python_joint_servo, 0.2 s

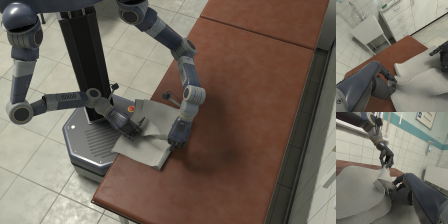R joints 34 37 -132 93 125 57 -49, 369 103 723, 37 57 -74, 85 12 52, 0, tips 21 58 118, 20 73 125, 4 43 124, -12 54 121, -28 103 103. L joints 58 45 -70 83 67 -71 -30, 513 210 773, -9 -10 -99, -73 68 0, 5, tips 12 -38 122, 21 -50 125, 4 -65 124, -13 -48 122, -27 -49 109. Torso joints 511. Camera 1214 -85 2073, -53 21 -82, 36 93 0
right.servo_j([0.591, 0.638, -2.300, 1.632, 2.175, 0.996, -0.851])
right.gripper.move(0.000)
right.move_thumb(0.021, 0.058, 0.118)
right.move_index(0.020, 0.073, 0.125)
right.move_middle(0.004, 0.043, 0.124)
right.move_ring(-0.012, 0.054, 0.121)
right.move_little(-0.028, 0.103, 0.103)
left.servo_j([1.011, 0.786, -1.214, 1.453, 1.171, -1.234, -0.521])
left.gripper.move(0.005)
left.move_thumb(0.012, -0.038, 0.122)
left.move_index(0.021, -0.050, 0.125)
left.move_middle(0.004, -0.065, 0.124)
left.move_ring(-0.013, -0.048, 0.122)
left.move_little(-0.027, -0.049, 0.109)
torso.move(0.511)

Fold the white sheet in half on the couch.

right.servo_j([0.590, 0.628, -2.310, 1.608, 2.156, 0.994, -0.827])
right.move_thumb(0.017, 0.056, 0.119)
right.move_index(0.021, 0.071, 0.125)
right.move_middle(0.004, 0.042, 0.123)
right.move_ring(-0.012, 0.053, 0.120)
left.gripper.move(0.000)
left.move_thumb(0.016, -0.046, 0.119)
left.move_index(0.020, -0.038, 0.120)
left.move_little(-0.028, -0.050, 0.109)
